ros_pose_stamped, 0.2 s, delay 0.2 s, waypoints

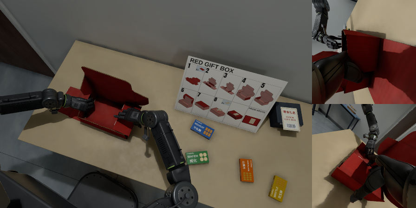R 501 -35 82, -2 18 -98, -10 98 18, 81, tips 12 -11 103, 21 115 88, 8 92 100, -10 82 101, -21 72 89. L 497 214 22, 61 -2 -79, 3 100 0, 0, tips 12 -34 103, 16 -44 105, 3 -43 105, -10 -42 102, -23 -41 92. Base. Camera 286 -288 1027, 34 19 -92, 48 -88 0
right_pose: {position: {x: 0.5006, y: -0.0347, z: 0.0825}, orientation: {x: 0.050, y: -0.995, z: -0.091, w: 0.007}}
right_gripper: {position: 0.0806}
right_thumb: {thumb_x: 0.0123, thumb_y: -0.0107, thumb_z: 0.1031}
right_index: {index_x: 0.0207, index_y: 0.1150, index_z: 0.0879}
right_middle: {middle_x: 0.0085, middle_y: 0.0922, middle_z: 0.1002}
right_ring: {ring_x: -0.0101, ring_y: 0.0818, ring_z: 0.1015}
right_little: {little_x: -0.0207, little_y: 0.0717, little_z: 0.0895}
left_pose: {position: {x: 0.4965, y: 0.2142, z: 0.0224}, orientation: {x: 0.016, y: 0.947, z: -0.005, w: 0.322}}
left_gripper: {position: 0.0000}
left_thumb: {thumb_x: 0.0121, thumb_y: -0.0339, thumb_z: 0.1035}
left_index: {index_x: 0.0164, index_y: -0.0440, index_z: 0.1051}
left_middle: {middle_x: 0.0028, middle_y: -0.0428, middle_z: 0.1046}
left_ring: {ring_x: -0.0101, ring_y: -0.0418, ring_z: 0.1017}
left_little: {little_x: -0.0230, little_y: -0.0406, little_z: 0.0919}
base: {forward: 0.0000, left: 0.0000, turn_left: 0.000}

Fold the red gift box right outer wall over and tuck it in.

right_pose: {position: {x: 0.5005, y: -0.0362, z: 0.0795}, orientation: {x: 0.050, y: -0.992, z: -0.113, w: 0.006}}
right_gripper: {position: 0.0803}
right_thumb: {thumb_x: 0.0124, thumb_y: -0.0106, thumb_z: 0.1031}
right_index: {index_x: 0.0197, index_y: 0.1152, index_z: 0.0876}
right_middle: {middle_x: 0.0064, middle_y: 0.0906, middle_z: 0.0999}
right_ring: {ring_x: -0.0097, ring_y: 0.0833, ring_z: 0.1035}
right_little: {little_x: -0.0208, little_y: 0.0749, little_z: 0.0895}
left_pose: {position: {x: 0.4977, y: 0.2143, z: 0.0195}, orientation: {x: 0.015, y: 0.947, z: -0.006, w: 0.322}}
left_gripper: {position: 0.0008}
left_thumb: {thumb_x: 0.0162, thumb_y: -0.0621, thumb_z: 0.0883}
left_index: {index_x: 0.0167, index_y: -0.0249, index_z: 0.0952}
left_middle: {middle_x: 0.0045, middle_y: -0.0352, middle_z: 0.1009}
left_ring: {ring_x: -0.0100, ring_y: -0.0396, ring_z: 0.1008}
left_little: {little_x: -0.0221, little_y: -0.0390, little_z: 0.0912}
base: {forward: -0.0001, left: 0.0000, turn_left: -0.001}
